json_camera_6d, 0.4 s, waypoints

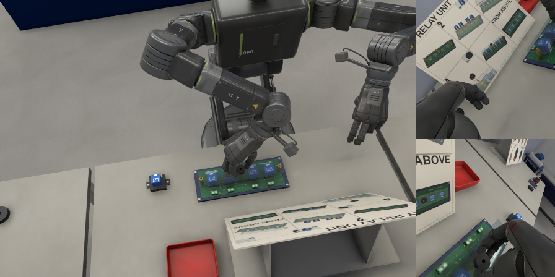R 93 85 947, 8 53 84, -90 39 -17, 20, tips 15 30 124, 24 64 126, 6 65 125, -10 40 60, -21 40 54. L 409 -31 930, 7 53 84, 29 -82 50, 67, tips 15 -6 124, 24 -88 125, 6 -88 125, -10 -40 66, -21 -39 60. Base. Camera 923, -8 -53 -84
{"right": {"position": [0.093, 0.085, 0.947], "rotation": [0.420, 0.750, -0.511, -0.904, 0.393, -0.166], "gripper": 0.020, "thumb": [0.015, 0.030, 0.124], "index": [0.024, 0.064, 0.126], "middle": [0.006, 0.065, 0.125], "ring": [-0.010, 0.040, 0.060], "little": [-0.021, 0.040, 0.054]}, "left": {"position": [0.409, -0.031, 0.930], "rotation": [-0.955, -0.206, 0.211, 0.287, -0.819, 0.497], "gripper": 0.067, "thumb": [0.015, -0.006, 0.124], "index": [0.024, -0.088, 0.125], "middle": [0.006, -0.088, 0.125], "ring": [-0.010, -0.040, 0.066], "little": [-0.021, -0.039, 0.060]}, "base": [0.000, 0.000, 0.000]}

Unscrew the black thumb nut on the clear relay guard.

{"right": {"position": [0.094, 0.085, 0.947], "rotation": [0.981, 0.107, -0.161, -0.176, 0.839, -0.515], "gripper": 0.005, "thumb": [0.017, 0.047, 0.119], "index": [0.022, 0.055, 0.123], "middle": [0.006, 0.056, 0.122], "ring": [-0.010, 0.041, 0.057], "little": [-0.021, 0.041, 0.052]}, "left": {"position": [0.409, -0.030, 0.930], "rotation": [-0.955, -0.206, 0.212, 0.287, -0.820, 0.496], "gripper": 0.067, "thumb": [0.015, -0.005, 0.124], "index": [0.024, -0.088, 0.125], "middle": [0.006, -0.088, 0.125], "ring": [-0.010, -0.041, 0.066], "little": [-0.021, -0.039, 0.060]}, "base": [0.000, 0.000, 0.000]}
